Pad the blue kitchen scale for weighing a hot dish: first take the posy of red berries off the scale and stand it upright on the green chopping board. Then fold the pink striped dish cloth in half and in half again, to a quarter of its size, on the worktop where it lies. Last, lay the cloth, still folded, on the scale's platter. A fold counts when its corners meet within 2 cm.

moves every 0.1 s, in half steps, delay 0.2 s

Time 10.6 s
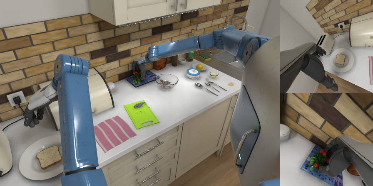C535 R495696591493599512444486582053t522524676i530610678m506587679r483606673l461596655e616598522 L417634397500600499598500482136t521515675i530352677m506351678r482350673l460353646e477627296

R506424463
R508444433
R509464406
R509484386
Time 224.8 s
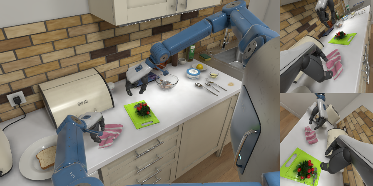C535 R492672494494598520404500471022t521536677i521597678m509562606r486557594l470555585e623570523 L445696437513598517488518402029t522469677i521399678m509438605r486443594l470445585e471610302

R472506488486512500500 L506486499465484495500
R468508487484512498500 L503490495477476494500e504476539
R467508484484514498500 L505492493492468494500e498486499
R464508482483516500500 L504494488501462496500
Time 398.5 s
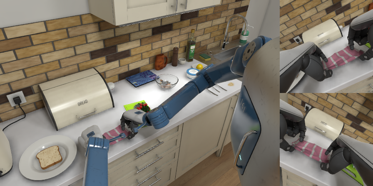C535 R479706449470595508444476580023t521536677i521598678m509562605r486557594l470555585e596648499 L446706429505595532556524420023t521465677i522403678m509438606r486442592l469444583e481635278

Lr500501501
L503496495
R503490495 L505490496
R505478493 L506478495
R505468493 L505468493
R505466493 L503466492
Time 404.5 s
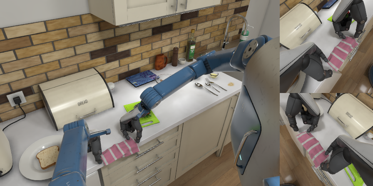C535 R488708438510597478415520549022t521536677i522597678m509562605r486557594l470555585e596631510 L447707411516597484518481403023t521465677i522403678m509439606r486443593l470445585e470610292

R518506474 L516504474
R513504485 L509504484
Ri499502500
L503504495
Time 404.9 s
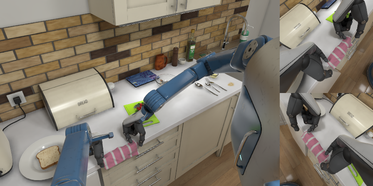C535 R491708433509597478415520549022t521536677i522597678m509562605r486557594l470555585e596634509 L450707406516597484518481403023t521465677i522403678m509439606r486443593l470445585e469609286

hold
Li499499500
R506504495 L506504492
R509504491 L506504487
R509504487 L508504486
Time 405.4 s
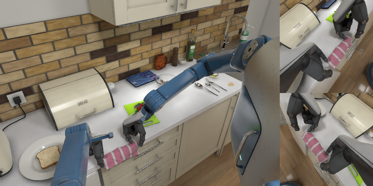C535 R492708433510597477415520549022t521536677i521597678m509562605r486557594l470555585e596634509 L450707406517597483517480403022t521465677i522403678m509439606r486443593l470445585e470609286

R509504487 L508504486
R510504485 L508504486
R511504488 L508504486i500498500
hold
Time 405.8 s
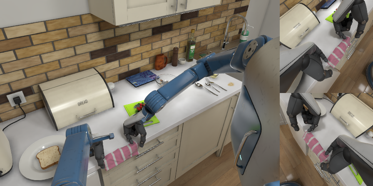C535 R493708432510597478415520549022t521536677i521597678m509562605r486557594l470555585e596634508 L451707405517597483517480403022t521465677i521403678m509439606r486443593l470445585e469609284

R505504493
hold
Ri500501501
Li499498501
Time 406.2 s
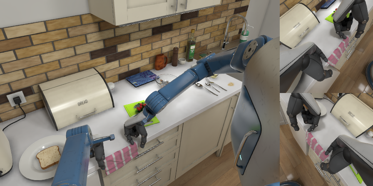C535 R493708430510597478415520549022t521536677i521597678m509562605r486557594l470555585e596635508 L451707404517597483517480403023t521465677i521403678m509439606r486443593l470445585e469609283

hold
Ri499502501
hold
L503504495
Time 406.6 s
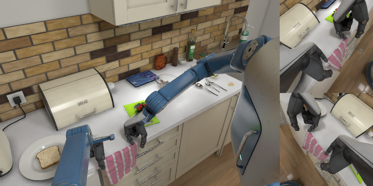C535 R493707430510597478415520549022t521536677i521597678m509562605r486557594l470555585e596635508 L451707404517597483517480404023t521465677i521403678m509439606r486443593l470445585e469609283

hold
Ri500503500
hold
hold
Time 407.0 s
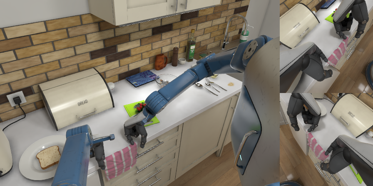C535 R493707430510597478415520549022t521536677i521596679m509562605r486557594l470555585e596635508 L452707404517597483517480403023t521465677i521403678m509439606r486443593l470445585e469609283

Li500498501
Ri499503500
hold
hold
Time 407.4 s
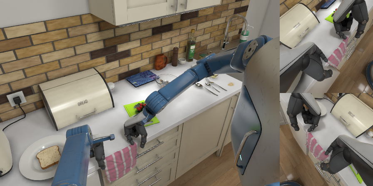C535 R493707430510597478415520549022t521536677i521597678m509562606r486557594l470555585e596635508 L452707404517597483517480403023t521465677i521403678m509439606r486443593l470445585e469609283

hold
hold
hold
Li499498500
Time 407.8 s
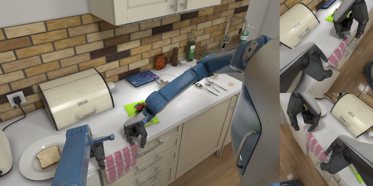C535 R493708430510597478415520549022t521536677i521597678m509562606r486557594l470555585e596635508 L451707404517597483517480403022t521465677i521403678m509439606r486443593l470445585e469609283

hold
hold
Ri500503501 Li500497500
hold
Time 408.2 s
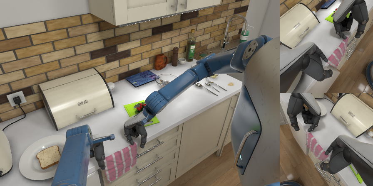C535 R493708430510597478415520549022t521536677i521597678m509562606r486557594l470555585e596635508 L452707404517597483517480403023t521465677i521403678m509439606r486443593l470445585e469609283

hold
hold
hold
hold
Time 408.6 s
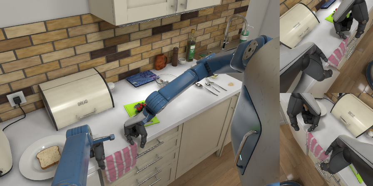C535 R493707430510597478415520549022t521536677i522597678m509562606r486557594l470555585e596635508 L451707404517597483517480404023t521465677i521403678m509438606r486443593l470445585e469609283

R498504506 L498504503
R492504514 L492504511i499498501
R488504521 L489502519
R485504521i499504501 L485502521
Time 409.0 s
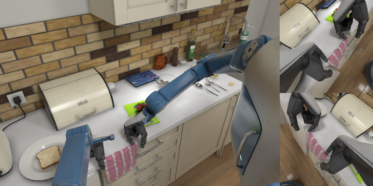C535 R493707431510597478415520549022t521536677i522597678m509562606r486557594l470555585e596635508 L451707404517597483517480404022t521465677i522403678m509439606r486443593l470445585e469609283

R486504524i498505501 L485502521i499495501
R486502524 L486504520
R486502524i498507501 L487504518
R486502524 L487502518i499494501
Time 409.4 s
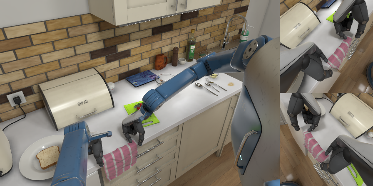C535 R490708435510597477415521548021t521536677i522594678m509562605r486557594l470555585e596633509 L448707409517597483517480404022t521465677i522405678m509439606r486443593l470445585e470610289

R487504522i499507501 L485502518
R487504522 L485504518e504502539
R487504522i499507501 L486504520
R487504522 L486504520i499494501
